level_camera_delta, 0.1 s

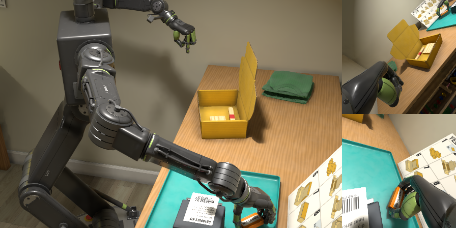R 196 841 870, 0 100 0, 86 0 52, 61, tips 15 10 125, 21 86 126, 4 86 125, -13 81 122, -28 83 109. L 58 710 1753, 22 97 -14, -80 26 54, 0, tips 21 -44 81, 18 -48 125, 6 -43 74, -10 -40 67, -22 -38 60. Base. Camera 1732, -1 50 86, 100 2 0

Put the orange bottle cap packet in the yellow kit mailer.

R503480509500502500485t501511499i500493500m500495500r500500500l500500500 L500500500t500500500i500500500m500500500r500500500l500500500
